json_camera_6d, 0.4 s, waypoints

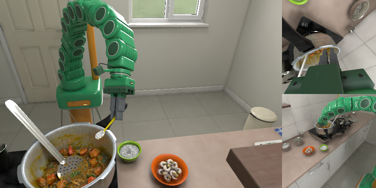R -79 72 587, -7 99 -14, 86 -1 -52, 10. Camera 652, 2 -86 -51
{"arm": {"position": [-0.079, 0.072, 0.587], "rotation": [0.513, 0.153, 0.845, 0.856, -0.013, -0.517], "gripper": 0.010}}

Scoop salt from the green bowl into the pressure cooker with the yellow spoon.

{"arm": {"position": [-0.097, 0.088, 0.566], "rotation": [0.533, 0.137, 0.835, 0.844, -0.010, -0.537], "gripper": 0.000}}
